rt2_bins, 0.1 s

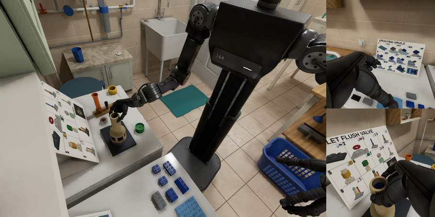R 528 -279 1041, 70 8 -71, 12 -99 1, 21, tips 13 18 104, 13 66 106, 5 38 53, -8 36 47, -19 35 43. L 464 280 1257, 21 -60 -77, -94 -34 1, 81, tips 13 10 103, 18 -89 104, 3 -90 105, -11 -90 102, -24 -88 86. Base. Camera 750 148 1581, -56 -42 -71, -67 74 9

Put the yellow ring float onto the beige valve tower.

0 128 128 128 129 127 129 185 128 127 128 128 129 127 128 128 128 128 128 128 128 128 128 128 128 128 128 128 128 0 128 128 128 128 128 128 128 128 128 128 128 128 128 128 128 128 128 128
